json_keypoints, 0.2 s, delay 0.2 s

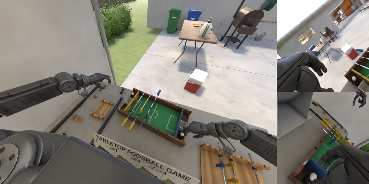R 381 -181 138, -1 0 -100, 8 100 0, 30, tips 12 18 105, 20 60 105, 5 60 105, -8 34 56, -18 33 50. L 432 358 290, 38 -14 -91, -86 32 -41, 35, tips 13 -16 104, 20 -63 106, 5 -63 105, -8 -33 56, -18 -33 50. Base. Camera 126 29 680, 62 24 -75, 36 -93 0
{"right": {"points": [382.0, -181.4, 257.6, 379.1, -205.8, 137.6, 383.1, -156.2, 137.7], "thumb": [12.3, 17.9, 104.7], "index": [20.3, 60.1, 105.4], "middle": [5.3, 60.4, 105.5], "ring": [-8.3, 33.9, 55.5], "little": [-18.1, 32.7, 50.2]}, "left": {"points": [386.7, 374.8, 400.1, 408.8, 366.3, 279.3, 455.9, 349.0, 301.6], "thumb": [12.6, -15.6, 104.5], "index": [20.1, -63.0, 105.6], "middle": [5.2, -63.2, 105.1], "ring": [-7.9, -33.5, 55.6], "little": [-17.6, -33.2, 49.6]}, "base": [0.0, 0.0, 0.000]}

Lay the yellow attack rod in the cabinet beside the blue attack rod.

{"right": {"points": [281.4, -310.8, 255.4, 279.5, -334.8, 135.3, 281.8, -285.5, 135.5], "thumb": [12.2, 18.0, 104.6], "index": [20.2, 59.4, 105.3], "little": [-17.6, 32.5, 49.9]}, "left": {"points": [386.4, 374.7, 400.3, 408.6, 366.3, 279.5, 455.6, 349.1, 301.8], "thumb": [12.7, -16.2, 104.5], "index": [20.1, -62.6, 105.6], "little": [-17.4, -33.2, 49.7]}, "base": [-0.1, 0.0, 0.000]}
